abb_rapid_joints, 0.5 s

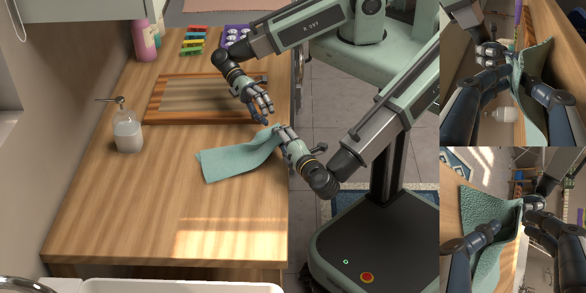R joints 37 68 39 61 -107 -122, 430 -202 88, 14 94 -32, 5 32 95, 31, tips 0 -24 145, 12 23 147, -12 23 147. L joints -6 62 116 82 -98 -116, 456 -119 76, -29 -96 -5, -3 7 -100, 7, tips 0 15 146, 12 -8 148, -12 -11 148. Torso joints 710. Camera 1302 800 1051, -45 -64 -62, -77 63 -9
T_ROB_R: MoveAbsJ [36.8,68.0,38.7,60.6,-106.8,-121.6], vmax, fine, tool0;
T_ROB_R: g_MoveTo 30.5;
T_ROB_R: Set_thumb [0.0,-24.4,145.3];
T_ROB_R: Set_index [11.5,23.3,146.7];
T_ROB_R: Set_middle [-11.5,23.2,146.8];
T_ROB_L: MoveAbsJ [-6.0,62.1,116.5,82.5,-98.0,-116.2], vmax, fine, tool0;
T_ROB_L: g_MoveTo 6.9;
T_ROB_L: Set_thumb [0.0,14.7,146.5];
T_ROB_L: Set_index [11.5,-7.8,147.9];
T_ROB_L: Set_middle [-11.5,-10.8,147.5];
Set_torso [710.3];

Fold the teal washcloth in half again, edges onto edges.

T_ROB_R: MoveAbsJ [34.1,68.2,55.0,63.9,-104.5,-110.2], vmax, fine, tool0;
T_ROB_R: Set_index [11.5,23.4,146.6];
T_ROB_R: Set_middle [-11.5,23.3,146.7];
T_ROB_L: g_MoveTo 0.0;
T_ROB_L: Set_thumb [0.0,1.5,141.2];
T_ROB_L: Set_index [11.5,2.7,143.9];
T_ROB_L: Set_middle [-11.5,-1.8,143.8];
